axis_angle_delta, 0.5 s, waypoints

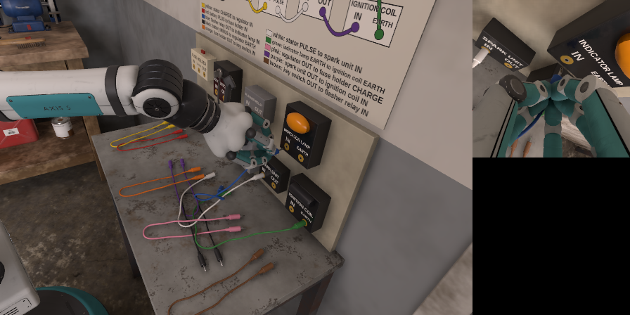R 621 -412 208, 72 -32 -61, -43 -90 -4, 6, tips 0 -11 146, 9 -4 144, 7 8 145, -5 10 145, -10 -5 145. Base. Camera 216 -711 553, 59 55 -59, 71 -70 5

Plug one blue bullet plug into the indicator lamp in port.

position: 0.6 -0.2 0.4; rotation: 0.19 0.98 0.01 3.0; gripper: 0.0; thumb: 0.0 0.7 -0.4; index: -0.6 0.2 -0.4; middle: -0.7 -0.8 -0.6; ring: 0.5 -1.0 -0.6; little: 0.8 0.4 -0.5
base: 0.0 0.0 0.0
